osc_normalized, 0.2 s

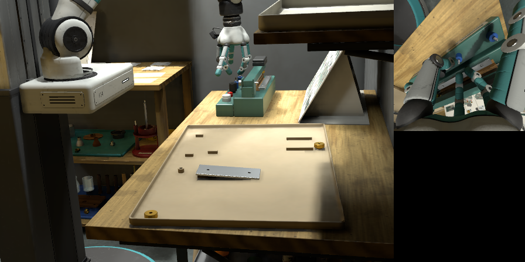R 443 438 102, 4 -1 -100, 100 -1 4, 23, tips 0 -20 147, 112 -36 130, 11 16 147, -12 16 146, -111 -36 131. Base. Camera 762 -1355 438, -24 93 -29, 97 23 -6

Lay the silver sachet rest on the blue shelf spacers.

[0.000, 0.002, 0.091, 0.000, 0.000, 0.000, 0.62, 0.000, -0.030, 0.000, 0.000, 0.000, 0.000, 0.022, 0.035, 0.002, -0.020, 0.022, -0.005, -0.007, -0.003, -0.001, 0.000, 0.000, 0.000]
